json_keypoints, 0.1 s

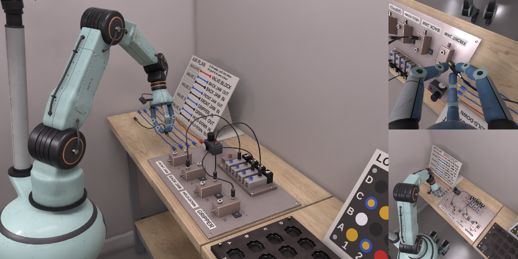R 404 118 118, -13 -44 -89, 27 85 -46, 15, tips 0 -19 146, 13 7 149, -12 6 148. Camera -279 -1015 755, 53 73 -44, 81 -59 -2
{"arm": {"points": [420.0, 171.2, 224.6, 399.6, 103.1, 126.3, 409.2, 133.1, 109.9], "thumb": [0.0, -19.0, 146.4], "index": [12.5, 6.6, 148.8], "middle": [-12.5, 6.3, 148.3]}}

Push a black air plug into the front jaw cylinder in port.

{"arm": {"points": [414.8, 143.3, 245.3, 398.8, 95.4, 135.9, 405.4, 113.7, 128.9], "thumb": [0.0, -18.7, 146.2], "index": [8.4, 6.3, 147.4], "middle": [-8.8, 5.2, 146.1]}}
